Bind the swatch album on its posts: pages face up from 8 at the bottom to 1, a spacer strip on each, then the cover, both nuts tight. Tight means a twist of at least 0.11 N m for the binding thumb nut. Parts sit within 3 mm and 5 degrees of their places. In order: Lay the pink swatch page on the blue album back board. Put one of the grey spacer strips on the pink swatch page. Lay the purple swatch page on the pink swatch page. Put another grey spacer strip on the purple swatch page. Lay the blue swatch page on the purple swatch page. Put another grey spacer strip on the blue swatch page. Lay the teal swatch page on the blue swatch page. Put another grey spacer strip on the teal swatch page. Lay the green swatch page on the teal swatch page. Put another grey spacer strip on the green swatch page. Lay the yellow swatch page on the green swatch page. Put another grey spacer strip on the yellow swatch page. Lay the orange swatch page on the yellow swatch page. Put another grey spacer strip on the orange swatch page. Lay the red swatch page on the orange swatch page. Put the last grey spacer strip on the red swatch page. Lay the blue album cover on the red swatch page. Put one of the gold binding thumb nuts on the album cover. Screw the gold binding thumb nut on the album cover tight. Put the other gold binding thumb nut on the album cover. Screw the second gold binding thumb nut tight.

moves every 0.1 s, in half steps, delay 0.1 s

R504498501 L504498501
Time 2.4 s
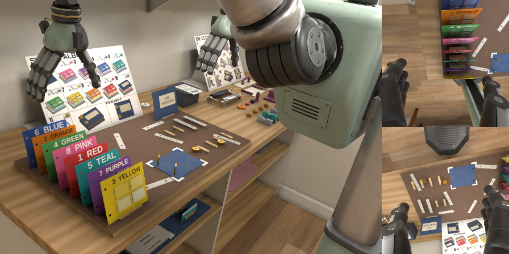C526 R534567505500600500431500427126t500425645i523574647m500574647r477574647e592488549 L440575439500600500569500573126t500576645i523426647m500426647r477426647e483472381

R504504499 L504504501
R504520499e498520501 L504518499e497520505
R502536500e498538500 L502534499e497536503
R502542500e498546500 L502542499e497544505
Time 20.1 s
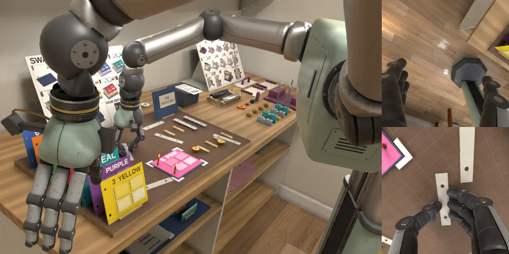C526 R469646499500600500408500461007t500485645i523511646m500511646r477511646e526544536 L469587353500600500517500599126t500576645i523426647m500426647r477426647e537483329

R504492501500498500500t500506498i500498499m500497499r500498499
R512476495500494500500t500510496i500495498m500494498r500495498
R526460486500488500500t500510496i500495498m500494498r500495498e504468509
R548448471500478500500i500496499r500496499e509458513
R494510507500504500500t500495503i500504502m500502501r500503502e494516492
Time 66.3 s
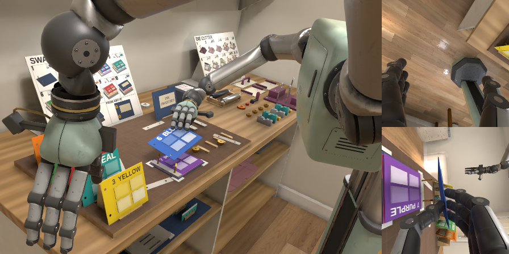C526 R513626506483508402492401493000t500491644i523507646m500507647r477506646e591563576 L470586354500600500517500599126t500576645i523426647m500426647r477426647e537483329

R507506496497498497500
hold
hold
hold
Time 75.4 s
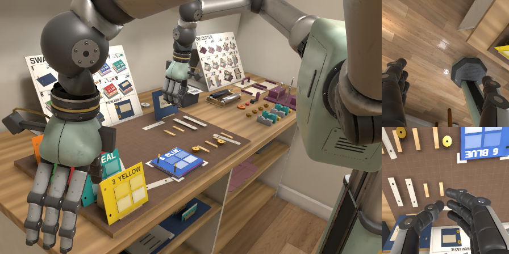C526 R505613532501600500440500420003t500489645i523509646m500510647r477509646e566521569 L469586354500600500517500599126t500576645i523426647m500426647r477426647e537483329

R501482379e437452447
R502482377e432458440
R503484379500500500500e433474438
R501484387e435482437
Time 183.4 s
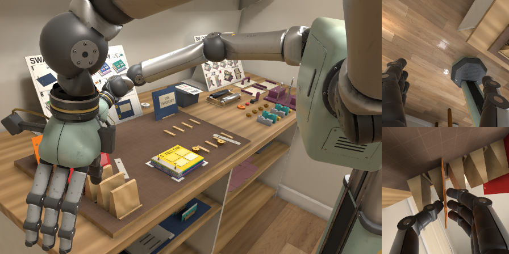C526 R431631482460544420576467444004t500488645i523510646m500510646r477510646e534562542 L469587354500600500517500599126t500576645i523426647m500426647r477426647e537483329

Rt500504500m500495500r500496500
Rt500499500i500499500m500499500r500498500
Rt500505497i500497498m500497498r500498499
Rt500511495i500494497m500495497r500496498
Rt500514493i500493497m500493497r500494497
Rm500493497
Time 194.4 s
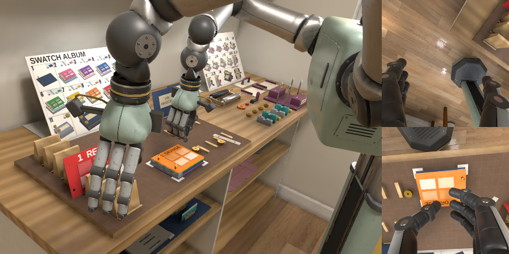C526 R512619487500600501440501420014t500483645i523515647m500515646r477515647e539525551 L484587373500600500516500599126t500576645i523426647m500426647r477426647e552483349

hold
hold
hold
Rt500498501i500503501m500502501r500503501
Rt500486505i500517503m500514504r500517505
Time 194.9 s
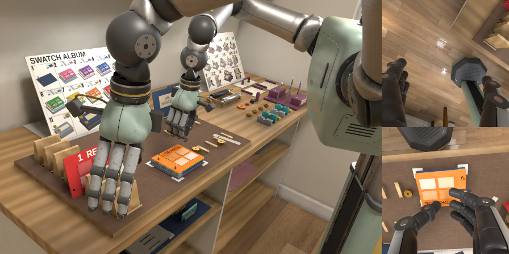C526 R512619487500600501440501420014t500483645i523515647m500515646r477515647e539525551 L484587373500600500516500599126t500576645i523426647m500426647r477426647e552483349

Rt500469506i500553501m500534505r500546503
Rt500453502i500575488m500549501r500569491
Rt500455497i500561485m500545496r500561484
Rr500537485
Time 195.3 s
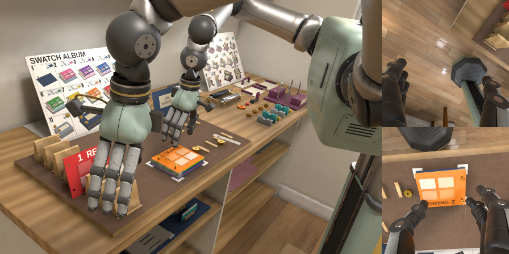C526 R512619487500600501440501420085t500451651i523575647m500554652r477569648e539525551 L484587373500600500516500599126t500576645i523426647m500426647r477426647e552483349

Rt500480495i500514491r500519489
Ri500510492r500514490
Ri500508493
R507500506t500501499m500498500
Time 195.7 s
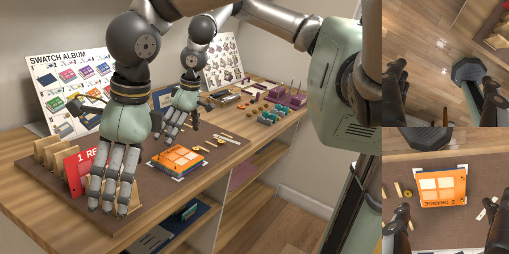C526 R512619487500600501440500420126t500426646i523598633m500573647r477599632e539525551 L484587373500600500516500599126t500576645i523426647m500426647r477426647e552483349

R515504514t500506499i500504496m500494500e508486510
R528510528500498500500t500509499m500491500e516472518
R542516545500496500500t500510500m500490500e527466533
R554522557500496500500t500509500m500489500e532486547
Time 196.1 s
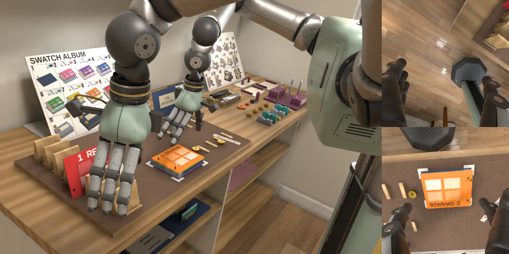C526 R516621491500600501441501419115t500433645i523598633m500565647r477602630e541521553 L484587373500600500516500599126t500576645i523426647m500426647r477426647e552483349

R563524563498494500500t500508500m500489500
R567526564498494500500t500507500m500489500
R569528564500494500500t500506500m500489500
R569528562500494500500t500506500m500489498
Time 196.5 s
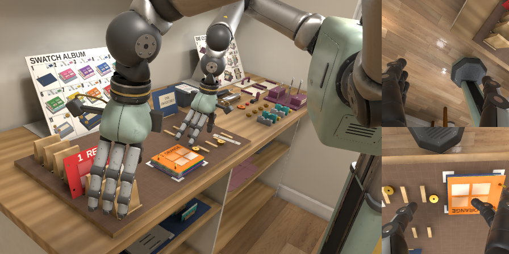C526 R530627504500600500445500417092t500442646i523598633m500552647r477602630e550522566 L484586373500600500516500599126t500576645i523426647m500426647r477426647e552483349

R569528564500494500500t500507499m500489493
R567526564500496500500t500508499m500489489
R567526564500496500500t500509499m500490486
R567526564500494500500t500509496m500490490
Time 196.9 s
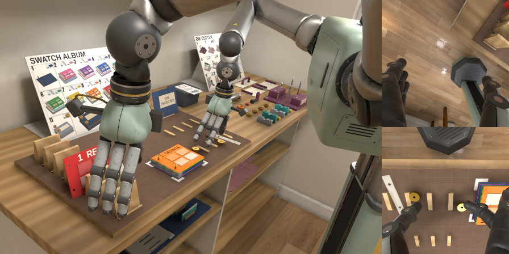C526 R544633518499600499448499415070t500449645i523598633m500537638r477602630e562527580 L484586373500600500516500599126t500576645i523426647m500426647r477426647e552483349

R569528562500494500500t500509493m500490494
R569528562500494500500t500509490m500490498
R565526561500494500500t500509488m500495500
R559528554t500510490m500495500e602544538
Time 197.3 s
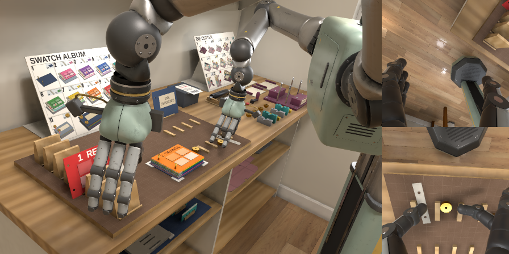C526 R559639532499600499452499412046t500461637i523598633m500525631r477602630e582534593 L484586373500600500516500599126t500576645i523426647m500426647r477426647e551483349

R546534540500498500500t500509493e581540522
R532536529t500508497m500498500e551530511 Le497502503
R513528514502498500500t500507500e518520502
R503518503e500512502
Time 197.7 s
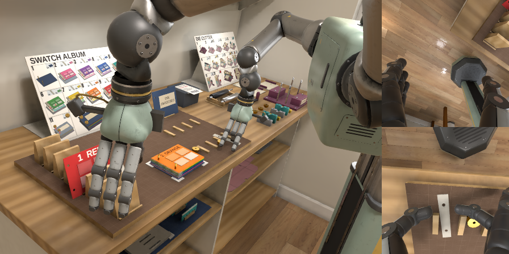C526 R567647540500600499454499411033t500472628i523598633m500522631r477602630e601543598 L484586373500600500516500599126t500576645i523426647m500426647r477426647e551484349

Rt500506500i500503497m500497499
Rt500499500i500504496m500499500
Rt500499500
Rt500501500i500507494m500501500
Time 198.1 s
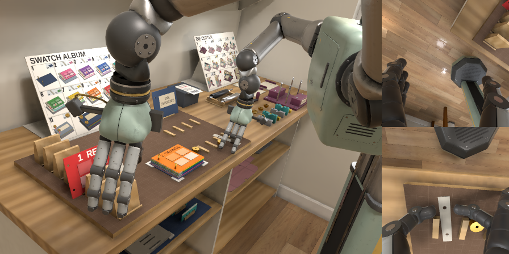C526 R567648540499600499454499411027t500475629i523598633m500521630r477602630e601544598 L484586373500600500516500599126t500576645i523426647m500426647r477426647e551483349

R502502500t500501500
R502508500i500504496m500501500
R502512499t500501500i500501499
R500508498
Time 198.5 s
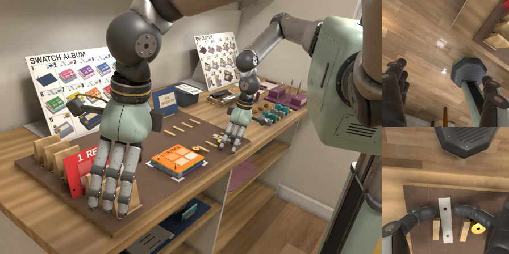C526 R567650540499600499454499411028t500476629i523602630m500522630r477602630e601544598 L484586373500600500516500599126t500576645i523426647m500426647r477426647e551483349

Rt500503500m500497500
R500502500t500506500m500495500
Rt500505500
Rm500495500
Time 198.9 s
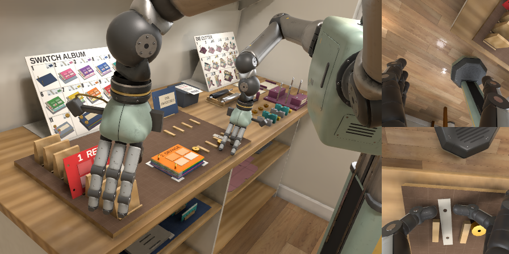C526 R567650540499600500454499411022t500479628i523601631m500519630r477602630e600545598 L484586373500600500516500599126t500576645i523426647m500426647r477426647e551483349

Rm500495500
Rt500502501
Rt500503501
Rt500503501
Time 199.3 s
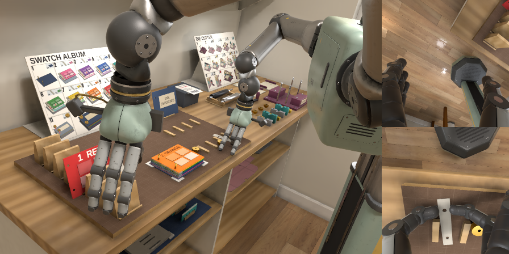C526 R567650540499600500454499411015t500481628i523601631m500514630r477602630e600545598 L484586373500600500516500599126t500576645i523426647m500426647r477426647e551483349

R502500499t500504500
R500496498t500500499m500498500
R498488493t500502498i500499500m500494497r500498501
R488478481500502500500t500505497i500496503m500490495r500495504
R472470462500504500500i500494505r500494505
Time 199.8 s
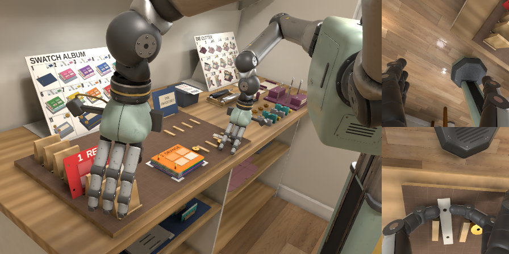C526 R567649540499600499454499411013t500482629i523600631m500514631r477602630e600544598 L484586373500600500516500599126t500576645i523426647m500426647r477426647e551483349

R451466439500504498500i500494504r500494505
R431466419500506498500i500496503m500490495r500494505
R421470410500506498500i500497502r500493505
R418472406500506500500i500495503r500493505
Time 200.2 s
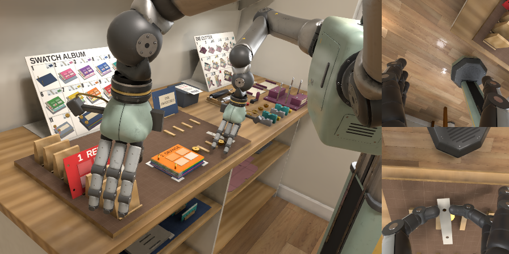C526 R557642528500600500451500413013t500482629i523592638m500513631r477595636e578541591 L484586373500600500516500599126t500576645i523426647m500426647r477426647e551483349

R421474404500506500500t500507497i500497502e384476412
R423478405500506500500i500497502r500495503e396462404
R426480408500506500500i500496502r500497502e413466402
R428480408502506500500i500498501
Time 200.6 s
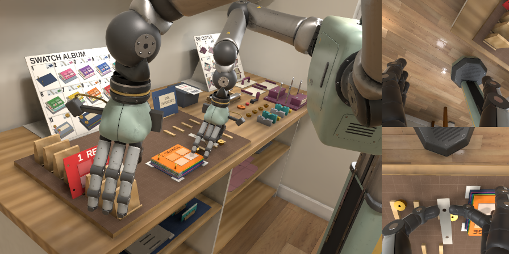C526 R538637507501600500447501415013t500482629i523588640m500513631r477588641e552535572 L484586373500600500516500599126t500576645i523426647m500426647r477426647e551483349

R426480408500506500500i500498501r500498501e438484402
R428482408500506500500i500497501r500499500e447472398
R429486412500506502500e457474399
R441492424500504502500i500497501r500498501
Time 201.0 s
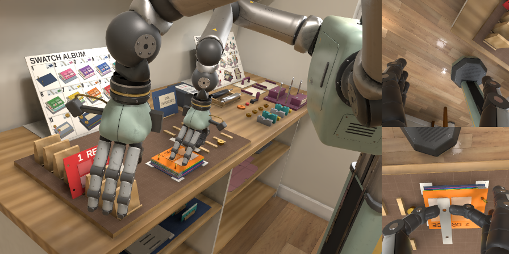C526 R522633486502600501443502418013t500482630i523584642m500513631r477585642e537529549 L484587373500600500516500599126t500576645i523426647m500426647r477426647e551483349

R457500448500502500500i500496502r500496502
R474506471
R490508489
Ri500498501r500498501
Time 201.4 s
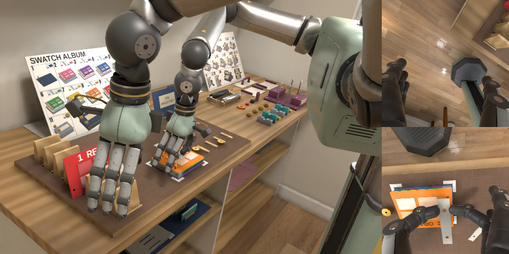C526 R511633473502600502441503419013t500482630i523580644m500513631r477582644e532529535 L484587373500600500516500599126t500576645i523426647m500426647r477426647e552483349

R503500503500502502500
hold
hold
hold
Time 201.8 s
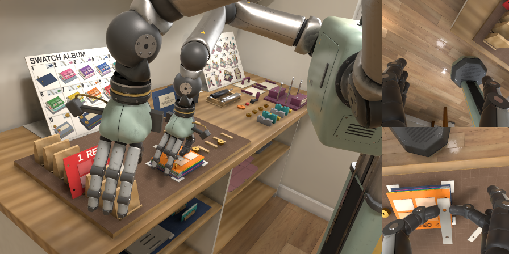C526 R511634473501600502440502420013t500482630i523578645m500513631r477580644e532530534 L484586373500600500516500599126t500576645i523426647m500426647r477426647e552483349

hold
R503500503
R503500505
hold
hold
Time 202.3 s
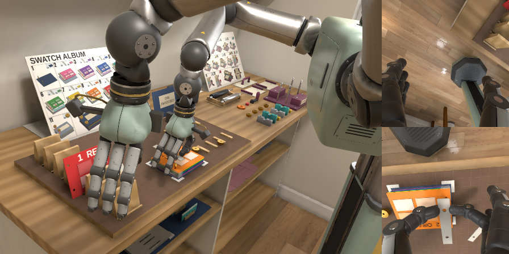C526 R511634473501600502440502420013t500482630i523578645m500513631r477580644e532530535 L484587373500600500516500599126t500576645i523426647m500426647r477426647e552483349

R502504500
R502510500
R502514499502500500500
R502514499
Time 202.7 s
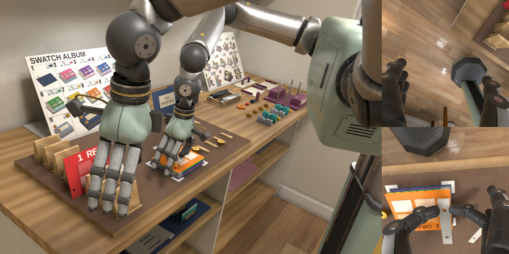C526 R511636473501600502440502420013t500482630i523578645m500513631r477580644e532531535 L484587373500600500516500599126t500576645i523426647m500426647r477426647e552483349

R502512500
R502510500
R502508500
R502506500
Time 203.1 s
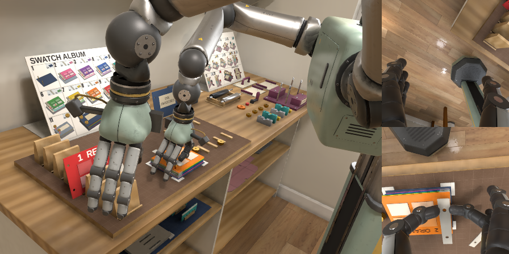C526 R511639473501600503440503420013t500482630i523578645m500513631r477580644e531533533 L484587373500600500516500599126t500576645i523426647m500426647r477426647e552483349

R503504503
R503502503
hold
hold
R502500500
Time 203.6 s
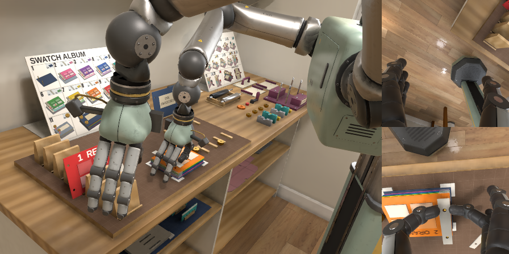C526 R511640473501600503440503420013t500482630i523578645m500513631r477580644e531534533 L484587373500600500516500599126t500576645i523426647m500426647r477426647e552483349

R502502500
R502506500498500501500t500507496m500491496r500499500
R502508500
R502510500
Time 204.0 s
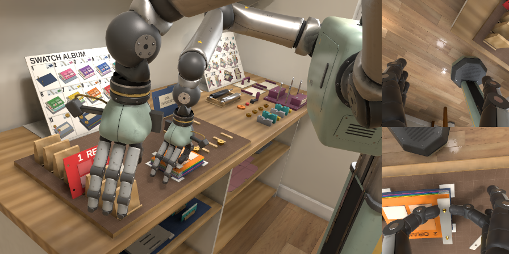C526 R511641472501600502440502420013t500482630i523578645m500513631r477579645e531534533 L484587373500600500516500599126t500576645i523426647m500426647r477426647e552483349

R502510500r500498501
R502508500
R502506500t500505497m500493496r500499500
R501502502498500500500t500502499m500497499r500501500
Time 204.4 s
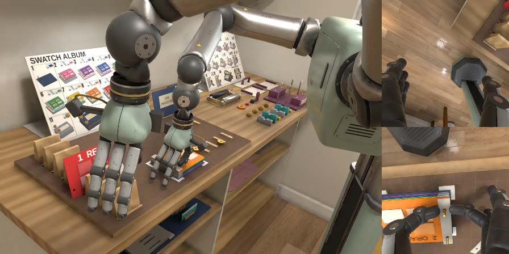C526 R511643472501600502440502420013t500483629i523578645m500514632r477578645e531536533 L484587373500600500516500599126t500576645i523426647m500426647r477426647e552483349

Rt500499500m500501500
hold
Rt500498500m500502500
Rt500497500i500506497m500504500r500505497
